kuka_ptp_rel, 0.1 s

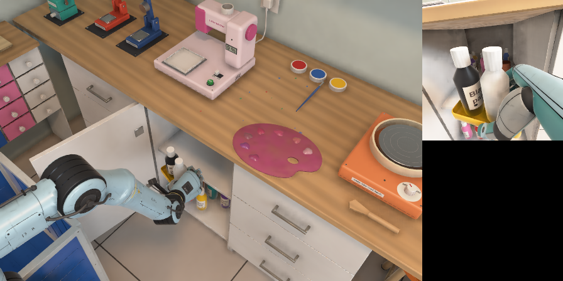R joints -85 1 83 71 -39 -41 66, 168 658 151, -62 30 -73, 25 95 18, 65, tips 17 12 148, 25 91 149, 4 97 150, -15 96 145, -33 107 130. Camera 802 67 1365, -41 50 -76, 77 63 0

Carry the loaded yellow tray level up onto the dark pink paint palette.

PTP_REL {A1 1.66, A2 -1.99, A3 -1.79, A4 2.79, A5 -2.89, A6 0.15, A7 1.86}
GRIP(50.0)
SET_little({little_x -0.4, little_y -1.2, little_z 0.4})
